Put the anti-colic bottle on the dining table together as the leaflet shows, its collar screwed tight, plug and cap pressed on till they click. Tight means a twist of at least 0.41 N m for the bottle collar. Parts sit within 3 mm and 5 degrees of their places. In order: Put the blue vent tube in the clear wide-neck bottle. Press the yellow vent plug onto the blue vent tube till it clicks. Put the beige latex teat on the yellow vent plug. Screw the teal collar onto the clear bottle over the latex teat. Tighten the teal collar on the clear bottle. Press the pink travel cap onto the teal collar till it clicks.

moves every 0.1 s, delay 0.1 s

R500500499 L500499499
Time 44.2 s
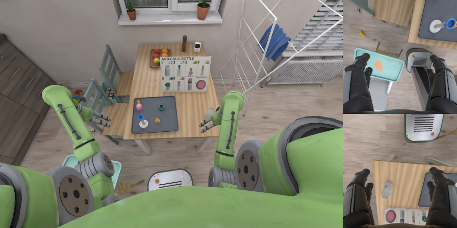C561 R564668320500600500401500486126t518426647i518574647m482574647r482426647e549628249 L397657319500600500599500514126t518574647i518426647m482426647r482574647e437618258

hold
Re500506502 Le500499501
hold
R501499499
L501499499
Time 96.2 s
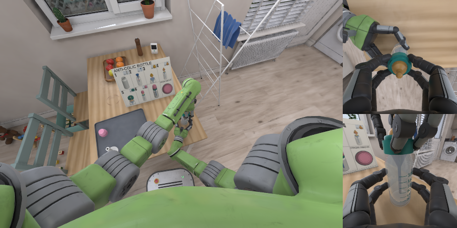C561 R526700350530506595595500470050t518467647i518532646m482532646r482467646e545640254 L526681351500600500496500600032t519523645i518475645m482476645r482523646e484615287

L499500498500557500500t499485494i502524491m502523491r502478492
L499500498500556500500t500501500i500501500m500501500r500499500
L499500498500545500500i500499500m500499500r500501500
L499500498500523500500t500501500i500499500m500499500r500501500
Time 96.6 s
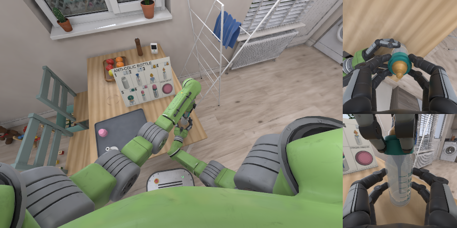C561 R526700350530506595595500470050t518467647i518532646m482532646r482467646e545640254 L526681351500600500566500575036t520526646i518473646m482475646r482525646e484617286

Lt500501500i500499500m500498500r500501500
Lt500502500i500498500m500498500r500501500
Lt499508500i500492500m500492500r500508500
Lt498509500i500491500m500491500r500510500
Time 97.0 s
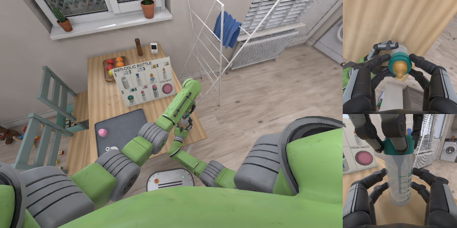C561 R526700350530506595595500470050t518467647i518532646m482532646r482467646e545640254 L526681350500600500570501572042t520529646i518471646m482472646r482528646e484617286

L500500499t498509501i500494501m500493501
Rt500520495i500472491m500472492r500529492 L500499499500486500500t499503501i500498501m500497501r500503501
Rt500531489i500458481m500458482r500543482 L499499499501466500500t500500501
Rt500533487i500455479m500455479r500546479 L499499499501452500500t500498500i500501500r500499500
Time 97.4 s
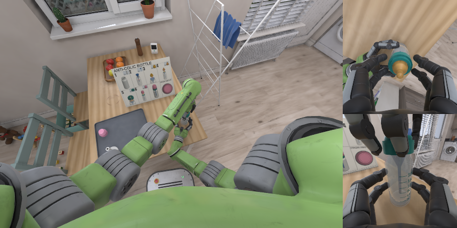C561 R526700350530506595595500470048t518467647i518532646m482532646r482467646e545640254 L526681350500600500552500585055t518536647i518465647m482465647r482536647e484616286

Ri500455479 L499499499500447500500
Rt500532488 L500499500500446500500
Rm500455479 L499499499500446500500
L499499499500447500500
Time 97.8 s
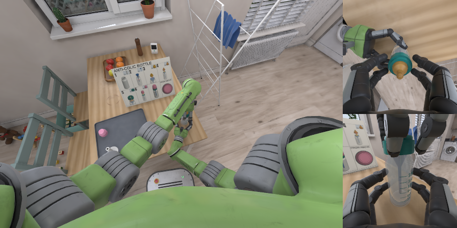C561 R526700350530506595595500470048t518468646i518532646m482532646r482468646e545640254 L526681350500600500477500597054t518535646i518465647m482465647r482535646e484615286

L499499499500447500500
L500499499500447500500
L499499499500447500500
L499500499501447500500
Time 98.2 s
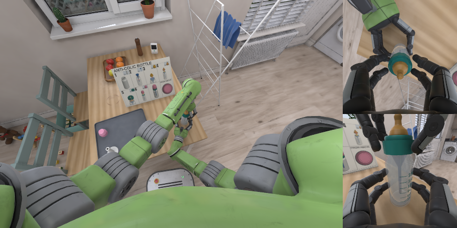C561 R526700350530506595595500470048t518468646i518532646m482532646r482468646e545640254 L526681350500600499416500554054t518535646i518465647m482465647r482535646e484612286

L499500499501446500500
L500499498500446500500
L500498499500447499500
L499499499500447500500
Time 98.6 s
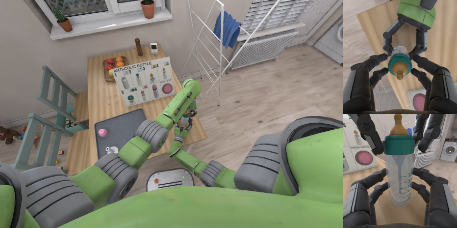C561 R526700350530506595595500470048t518468646i518532646m482532646r482468646e545640254 L526681350500600500402500479054t518535646i518465647m482465647r482535646e484610286

L499500499500447500500
L499499499500447500500
L499499499500447500500
L499499499501447500500
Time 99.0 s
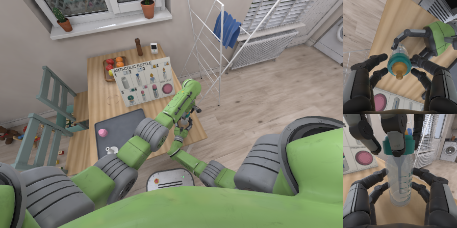C561 R526700350530506595595500470048t518468646i518532646m482532646r482468646e545640254 L526681350500600500445500416054t518535646i518465647m482465647r482535646e484607287

L499499499501447500500
L500499499500446500500
L500499499500446499500m500501500
L499499499500447500500t500495500i500505500m500505500r500495500
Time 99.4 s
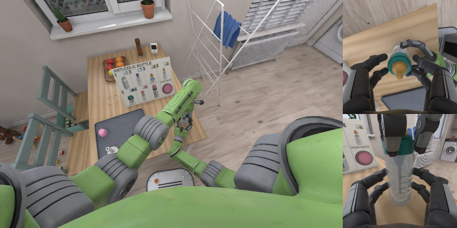C561 R526700350530506595595500470048t518468646i518532646m482532646r482468646e545640254 L526681350500600500520500402054t518535646i518465647m482465647r482535646e485603287

L499499499500447500500
L499499499501460500500t500495500i500505500m500505500
L499500499501481500500t500495500i500505500m500505500r500495500
Lt500495500i500505500m500506500r500495500
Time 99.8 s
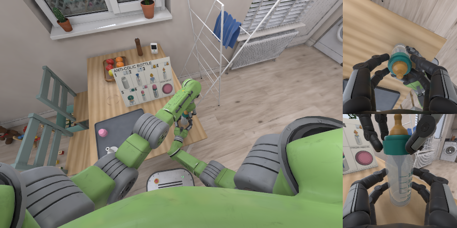C561 R526700350530506595595500470048t518468646i518532646m482532646r482468646e545640254 L526682350500600500568500427043t518529647i518470647m482471647r482530646e485601287

Lt500495500i500505500m500506500r500495500
Lt501500500i500501500m500506500r500495500
Lt500493498i500511497m500511497r500490498
R499499499 Lt500480493i500529489m500528489r500473490
R498499498 L500498499t500475490i500535485m500534484r500467485
Lm500532485r500468486
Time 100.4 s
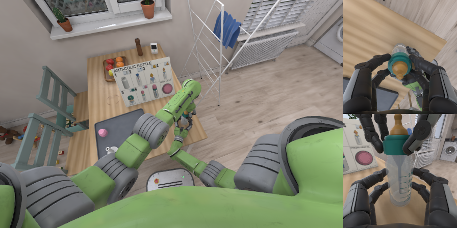C561 R526700350530506595595500470048t519468646i518532646m482532646r482468646e545640254 L526682350500600500568500427036t519526646i518474646m482476646r482525646e485601287

Lt500474489i500537483m500536482r500465483
Lt499472488i500540480m500540480r500462481
Lt499469485i500544476m500543476r500458477
L500498499500502500500
R499500499e499499501 L500498499500509500500e499507500
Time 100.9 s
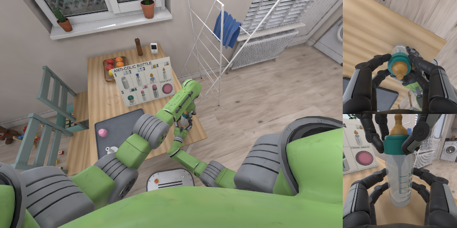C561 R526700350530506595595500470048t519468646i518532646m482532646r482468646e545640253 L526682350499600500568501427034t519524646i518474646m482476646r482524646e485601287

Re498499501 L500498499500519499500t499470486r500459478e498516498
L500498499500535499500
Re499499501 L500498499500549500500e499512499
L500498499500555500500
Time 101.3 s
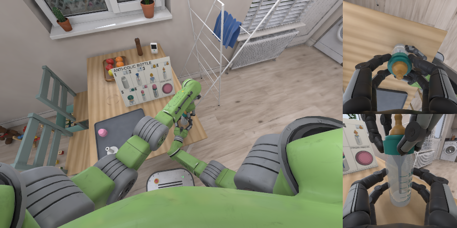C561 R526699349530506595595500470048t519468646i518532646m482532646r482468646e545639254 L526681350500600500537500407034t519524645i518474646m482476646r482523646e484606286

L500499499500556500500
L500498499500557500500
L500498499500557500500
L500499499500557500500
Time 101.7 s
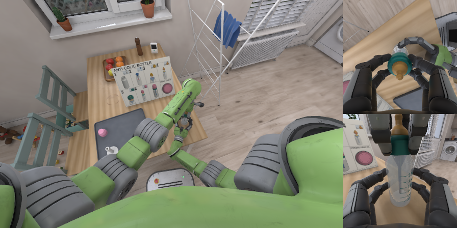C561 R526699349530506595595500470048t519468646i518532646m482532646r482468646e545638254 L526681350500600500458500409034t519524645i518475646m482476646r482523646e484609286

L500499499499557500500
L500499499499557500500
L500499499500557499500
L499499498500556499500
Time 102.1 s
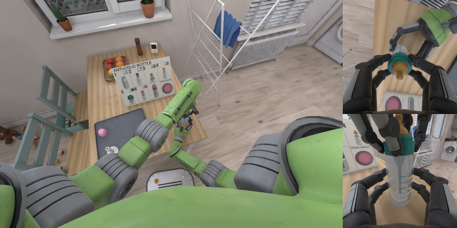C561 R526699349530506595595500470048t519468646i518532646m482532646r482468646e545638254 L526681351500600500405500469033t519524645i518475646m482476646r482524646e484611286

L499499498500556500500
L500499499500557500500
L500499499500556500500
L500499499500556500500
